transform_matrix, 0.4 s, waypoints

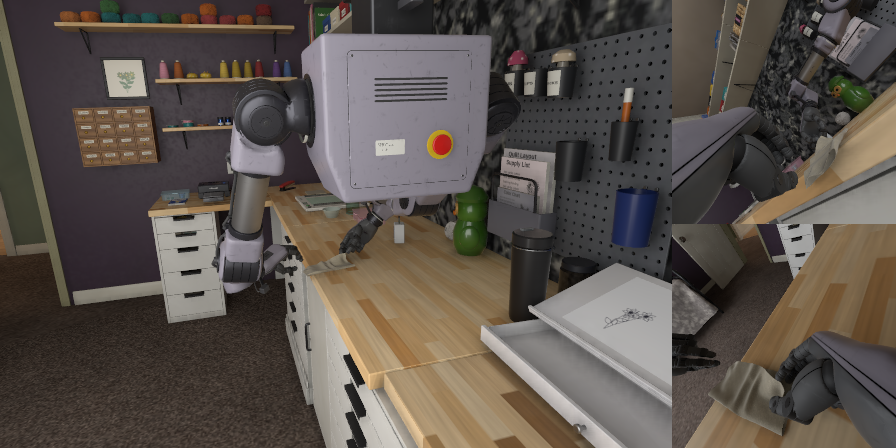R 585 -69 40, -54 61 -58, 84 31 -45, 24, tips 15 29 125, 22 65 126, 5 72 127, -11 40 66, -27 38 60. L 556 111 29, 49 -71 -50, -16 49 -86, 19, tips 15 -30 124, 22 -63 126, 5 -64 125, -11 -40 66, -27 -38 59. Base. Camera -703 284 495, 94 -23 -26, -25 -97 -4
right matrix: 0.094 0.838 -0.538 0.585 0.730 0.309 0.609 -0.069 0.677 -0.450 -0.583 0.040; gripper: 0.024; thumb: 0.015 0.029 0.125; index: 0.022 0.065 0.126; middle: 0.005 0.072 0.127; ring: -0.011 0.040 0.066; little: -0.027 0.038 0.060
left matrix: -0.854 -0.165 0.493 0.556 -0.504 0.490 -0.711 0.111 -0.125 -0.856 -0.502 0.029; gripper: 0.019; thumb: 0.015 -0.030 0.124; index: 0.022 -0.063 0.126; middle: 0.005 -0.064 0.125; ring: -0.011 -0.040 0.066; little: -0.027 -0.038 0.059
base: 0.000 0.000 0.000

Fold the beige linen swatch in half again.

right matrix: -0.022 0.902 -0.431 0.586 0.728 0.310 0.611 -0.090 0.685 -0.301 -0.664 0.076; gripper: 0.028; thumb: 0.015 0.025 0.125; index: 0.022 0.069 0.125; middle: 0.005 0.068 0.125; ring: -0.012 0.040 0.065; little: -0.027 0.037 0.060
left matrix: -0.868 -0.054 0.494 0.545 -0.440 0.546 -0.713 0.137 -0.231 -0.836 -0.498 0.062; thumb: 0.015 -0.031 0.124; ring: -0.012 -0.040 0.065
